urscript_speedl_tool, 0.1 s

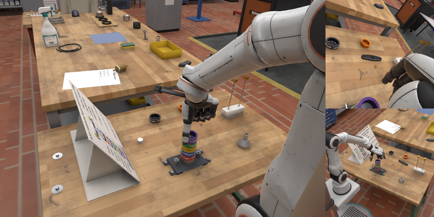R 123 545 709, 0 100 0, 34 0 94, 88, tips 24 -7 178, 20 143 178, 9 62 105, -14 57 94, -30 55 85. Base. Camera 725, 2 55 84, 100 -3 0

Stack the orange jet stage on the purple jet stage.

speedl(in_tool([0.000, 0.000, 0.000, 0.00, 0.00, 0.00]), a=5)
rq_move(72)
set_thumb([0.000, -0.012, -0.003])
set_index([0.006, 0.015, 0.000])
set_middle([0.000, 0.000, 0.000])
set_ring([0.000, 0.000, 0.000])
set_little([0.000, 0.000, 0.000])
set_base([0.000, 0.000, 0.00])
